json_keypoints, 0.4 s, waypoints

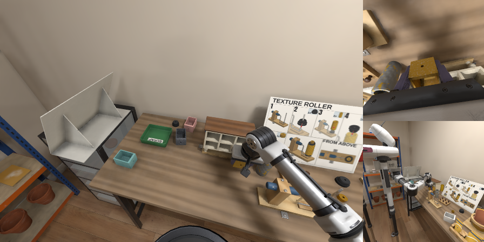R 644 -182 73, 25 -2 -97, 9 100 0, 56. Base. Camera 253 14 618, 75 12 -65, 16 -99 0
{"arm": {"points": [614.0, -179.9, 189.0, 641.0, -220.1, 72.7, 647.6, -144.2, 73.0]}, "base": [0.0, 0.0, 0.000]}

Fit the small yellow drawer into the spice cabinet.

{"arm": {"points": [638.3, -182.6, 189.2, 665.6, -217.7, 73.0, 671.4, -151.7, 73.3]}, "base": [-0.1, -0.1, 0.000]}
